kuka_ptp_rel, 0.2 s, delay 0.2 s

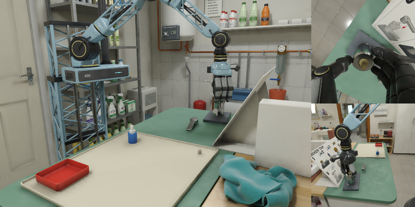R joints -33 48 -7 84 7 48 61, 738 372 970, 0 0 -100, 80 -60 0, 55, tips 0 -41 176, 30 35 178, 0 38 179, -30 34 178. Torso joints 580. Camera 1378 -644 1216, -72 65 -23, 68 74 -2

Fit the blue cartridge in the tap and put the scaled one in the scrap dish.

PTP_REL {A1 0.00, A2 -0.01, A3 0.01, A4 0.07, A5 0.01, A6 -0.07, A7 -0.01}
GRIP(37.2)
SET_thumb({thumb_x 0.0, thumb_y 13.9, thumb_z -4.7})
SET_index({index_x 0.0, index_y -5.7, index_z -2.0})
SET_middle({middle_x 0.0, middle_y -17.7, middle_z -2.6})
SET_ring({ring_x 0.0, ring_y -6.3, ring_z -2.0})
